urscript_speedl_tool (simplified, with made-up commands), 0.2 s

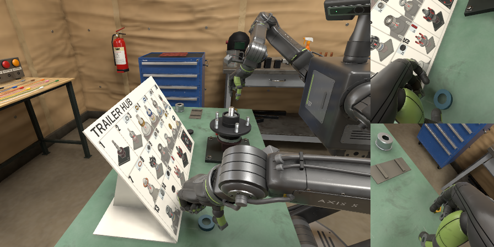R 215 295 908, -3 100 -4, -24 3 97, 25, tips 15 19 124, 15 74 125, 6 43 74, -10 40 66, -22 39 59. L 38 386 337, 5 100 3, 60 0 -80, 29, tips 16 -16 107, 16 -78 108, 6 -43 74, -10 -40 66, -22 -39 60. Base. Camera 423, -1 43 90, 100 2 0

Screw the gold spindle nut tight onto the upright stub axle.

right: speedl(in_tool([-0.111, 0.198, 0.058, -0.05, -0.07, 0.55]), a=5)
right: rq_move(188)
right: set_thumb([0.000, 0.000, 0.000])
right: set_index([0.000, 0.000, 0.000])
right: set_middle([0.000, 0.000, 0.000])
right: set_ring([0.000, 0.000, 0.000])
right: set_little([0.000, 0.000, 0.000])
left: speedl(in_tool([0.000, 0.000, 0.000, 0.00, 0.00, 0.00]), a=5)
left: rq_move(177)
left: set_thumb([0.000, 0.000, 0.000])
left: set_index([0.000, 0.000, 0.000])
left: set_middle([0.000, 0.000, 0.000])
left: set_ring([0.000, 0.000, 0.000])
left: set_little([0.000, 0.000, 0.000])
set_base([0.000, 0.000, 0.00])
